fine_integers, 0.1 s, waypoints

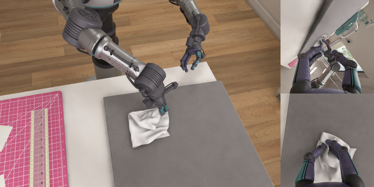R 459 -308 888, 19 20 -96, 90 -43 9, 0, tips 0 -5 97, 8 2 98, -8 4 97. L 466 -133 921, 23 -93 -29, 74 -3 67, 18, tips 0 15 96, 8 -14 97, -8 -14 97. Camera 583 -679 1510, -28 51 -82, 85 52 3
45868,-30751,88804,-25673,-16367,-4204,0,0,-520,9682,760,200,9790,-760,370,9745,46594,-13265,92088,16389,9314,-3731,1790,0,1501,9603,760,-1420,9700,-760,-1420,9700

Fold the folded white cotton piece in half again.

45863,-30649,88967,-25733,-16281,-4222,169,0,-1011,9539,760,876,9652,-760,1014,9608,46577,-13304,92114,16388,9316,-3730,1696,0,1506,9656,760,-1388,9713,-760,-1388,9713
